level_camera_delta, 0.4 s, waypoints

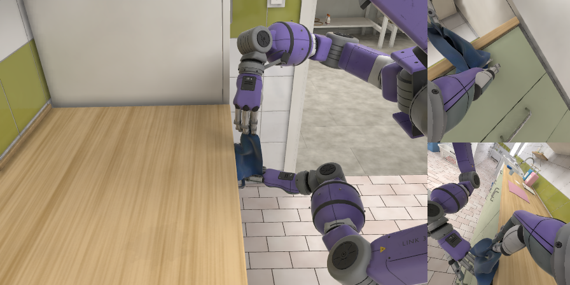R 88 477 804, 0 100 0, -24 0 -97, 0, tips 14 38 125, 22 50 126, 4 50 126, -12 47 122. L 126 709 815, -45 88 18, 81 48 -33, 29, tips 55 -104 75, 26 -140 101, 5 -154 100, -17 -146 96. Camera 1418, -1 54 84, 100 2 0

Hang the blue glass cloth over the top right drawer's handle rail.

R511549504500500500500t502514495i498491497m500497498r500500500 L501537488497499490502t500500500i500497497m495496496r498501500
